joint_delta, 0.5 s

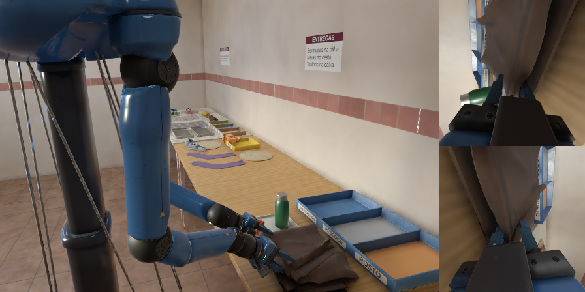R joints -33 -13 82 -57 -32 -18, 465 -86 64, 82 0 -57, 57 0 82, 36. L joints -34 -12 81 -57 -33 -17, 466 76 64, 82 -1 -57, -57 0 -82, 36. Torso joints 836. Base. Camera 34 -865 720, 26 93 -28, 96 -28 -4

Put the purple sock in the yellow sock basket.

R474470543522470492503 L469470543511466501503 B500500500
